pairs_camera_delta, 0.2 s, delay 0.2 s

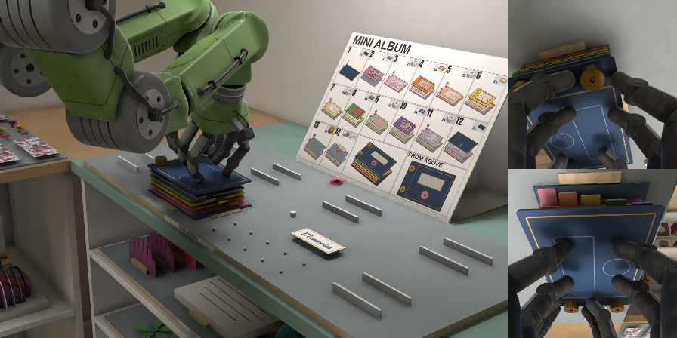R -78 -4 1239, -21 78 58, -82 18 -54, 36, tips 19 -26 146, 18 26 146, -18 26 147, -18 -26 147. L -107 -34 1328, 2 97 25, 94 -10 32, 31, tips 19 23 147, 18 -24 147, -18 -23 146, -18 23 146. Base. Camera 1277, 1 -95 -32

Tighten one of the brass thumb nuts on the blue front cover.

R: position x=+0 y=+2 z=+1 rotation rx=+0.1 ry=+0.1 rz=+0.0 grip=+1 thumb thumb_x=+0 thumb_y=+0 thumb_z=+0 index index_x=+0 index_y=+2 index_z=+1 middle middle_x=+0 middle_y=+0 middle_z=+0 ring ring_x=+0 ring_y=+0 ring_z=+0 | L: position x=+11 y=-3 z=+10 rotation rx=+0.2 ry=-46.5 rz=-15.5 grip=+1 thumb thumb_x=+0 thumb_y=+0 thumb_z=+0 index index_x=+0 index_y=+0 index_z=+0 middle middle_x=+0 middle_y=+0 middle_z=+0 ring ring_x=+0 ring_y=+0 ring_z=+1 | base forward=+0 left=+0 turn_left=+0.0
